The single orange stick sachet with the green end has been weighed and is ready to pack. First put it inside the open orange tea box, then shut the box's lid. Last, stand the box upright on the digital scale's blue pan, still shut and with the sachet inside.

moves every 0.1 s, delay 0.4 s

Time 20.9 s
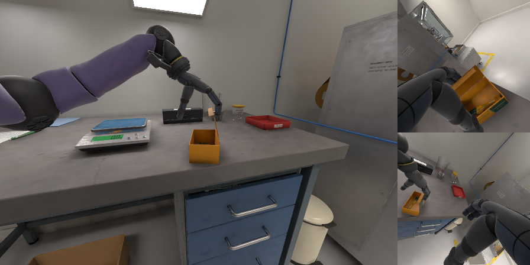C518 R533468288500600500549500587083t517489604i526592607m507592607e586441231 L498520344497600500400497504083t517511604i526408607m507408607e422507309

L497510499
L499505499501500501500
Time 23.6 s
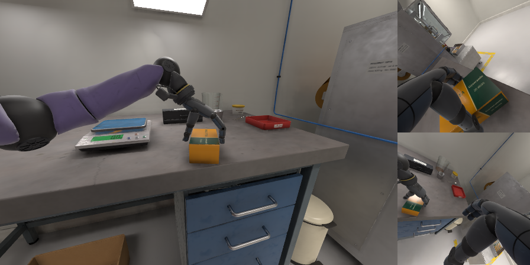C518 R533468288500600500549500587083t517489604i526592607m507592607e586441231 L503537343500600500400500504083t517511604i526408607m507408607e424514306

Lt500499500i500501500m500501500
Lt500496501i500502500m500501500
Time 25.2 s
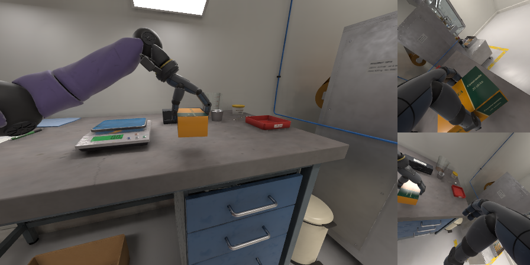C518 R533468288500600500549500587083t517489604i526592607m507592607e586441231 L492520349500600500402500480072t517502606i526414607m507414607e417509307

L469497513500476500500
L469498514500476500500
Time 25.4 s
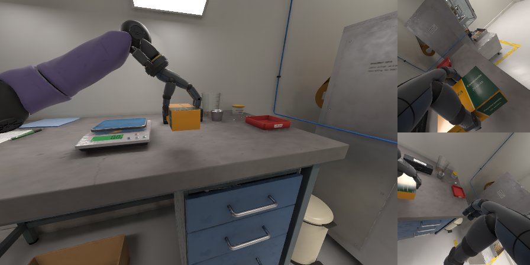C518 R533468288500600500549500587083t517489604i526592607m507592607e586441231 L485517352500600500407500463072t517502606i526414607m507414607e412507306

L469499514500476500500
L469498514500476501500
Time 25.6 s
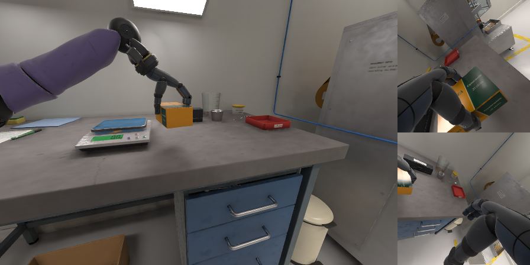C518 R533468288500600500549500587083t517489604i526592607m507592607e586441231 L478517355500600500415500448072t517502606i526415607m507414607e407506305

L468498513500476501500
L468498513500476500500
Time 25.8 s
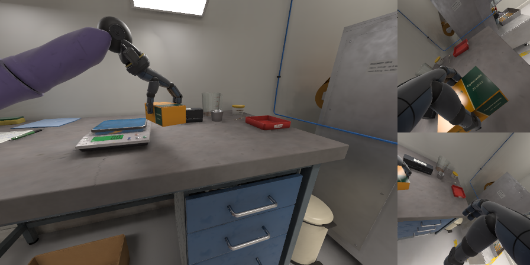C518 R533469288500600500549500587083t517489604i526592607m507592607e586441231 L471517359500600500426500433072t517502606i526415607m507414607e401505303

L468498513500476500500
L469498514500477500500
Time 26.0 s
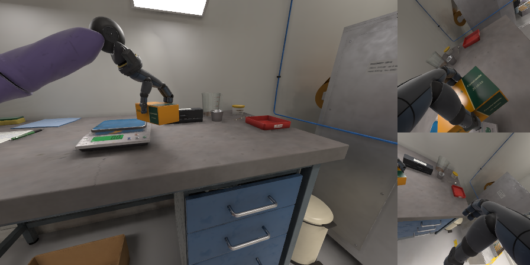C518 R533469288500600500549500587083t517489604i526592607m507592607e586441231 L464517362500600500439500421072t517502606i526415607m507414607e397504301

L469499514501477500500
L469499514501476500500
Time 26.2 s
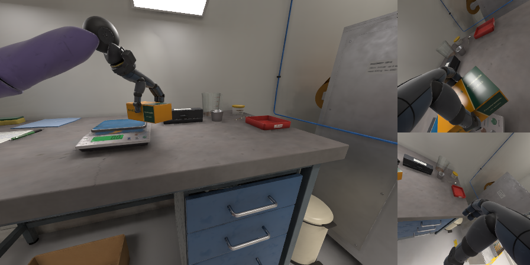C518 R533469288500600500549500587083t517489604i526592607m507592607e586441231 L457517365500600500455500411072t517502606i526415607m507414607e395503300

L469499513500478501500
L470500513500481501500
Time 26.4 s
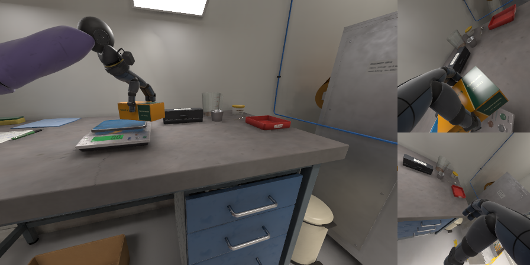C518 R533469288500600500549500587083t517489604i526592607m507592607e586441231 L450517368500600499471499404072t517502606i526415607m507415607e392502299

L473503511500486500500
L477506509500492500500
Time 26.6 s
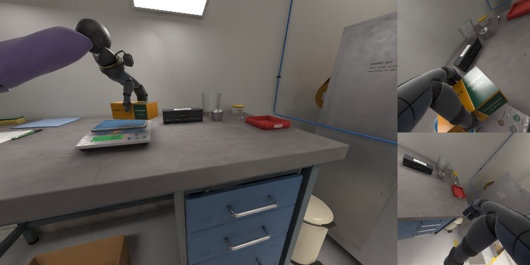C518 R533469288500600500549500587083t517489604i526592607m507592607e586441231 L443517372500600500489500401072t517502606i526415607m507415607e391501298

L484505506500496500500
L490503503
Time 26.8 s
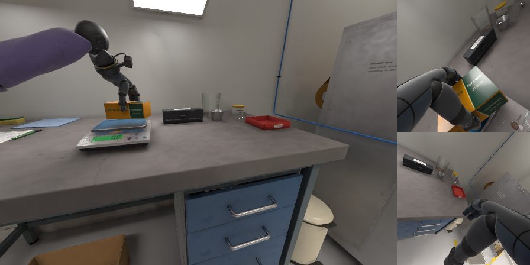C518 R533469288500600500549500587083t517489604i526592607m507592607e586441231 L436517375500600500505500400072t517502606i526415607m507415607e391501298

L496501501
hold
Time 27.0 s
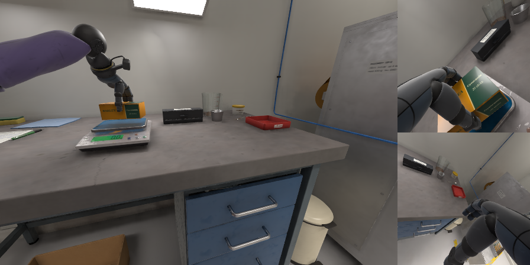C518 R533469288500600500549500587083t517489604i526592607m507592607e586441231 L431518377500600499514499401072t517502606i526415607m507415607e390500298

hold
L500498498
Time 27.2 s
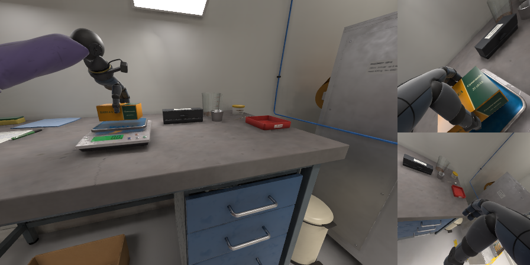C518 R533469288500600500549500587083t517489604i526592607m507592607e586441231 L428520379500600499516499401072t517502606i526415607m507415607e389500297

hold
L500501498501500500500
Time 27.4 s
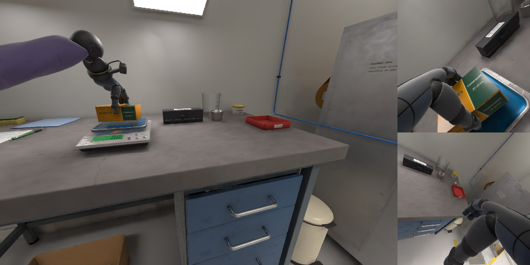C518 R533469288500600500549500587083t517489604i526592607m507592607e586441231 L427520379500600499516499401072t517502606i526415607m507415607e389500297

L500504498
L499507498
L499508498
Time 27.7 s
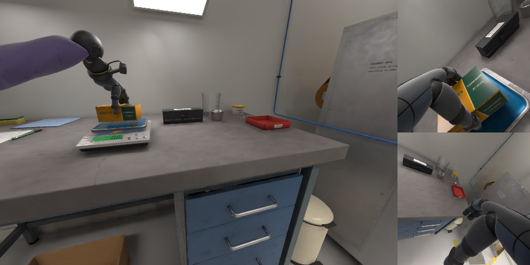C518 R533469288500600500549500587083t517489604i526592607m507592607e586441231 L427520379500600499516499401072t517502606i526415607m507415607e389500297

L500505499501501500500
L500502499
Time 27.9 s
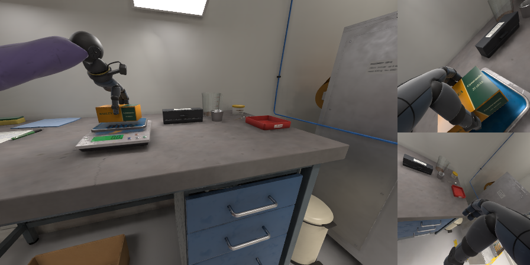C518 R533469288500600500549500587083t517489604i526592607m507592607e586441231 L427521379500600500516500401072t517502606i526415607m507415607e388500297

hold
hold
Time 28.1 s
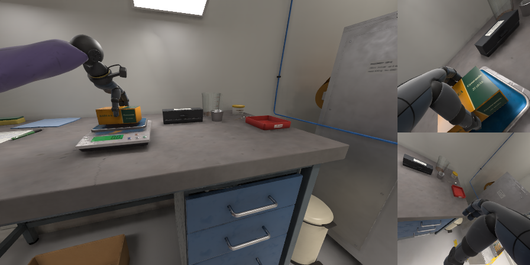C518 R533469288500600500549500587083t517489604i526592607m507592607e586441231 L426523379500600500516500401072t517502606i526415607m507415607e388501296

hold
L501500498t500495500i500504500m500502500
